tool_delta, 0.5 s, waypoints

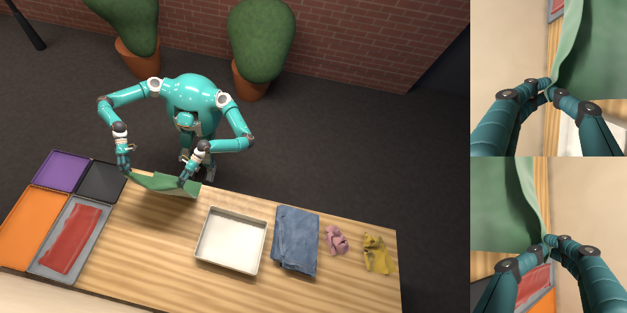R -514 1272 597, 16 54 -82, -13 -82 -56, 0, tips 0 -5 146, 12 2 145, -12 7 148. L -219 1272 529, -51 54 -67, 13 82 56, 0, tips 0 4 146, 12 -4 147, -12 -5 147. Base. Camera 2483, 5 87 48, 100 -5 0

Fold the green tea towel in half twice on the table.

R475483565500500500501t500528482i500482489m500476487 L478519564500500500500t500472482i500521489m500523488 B501500500
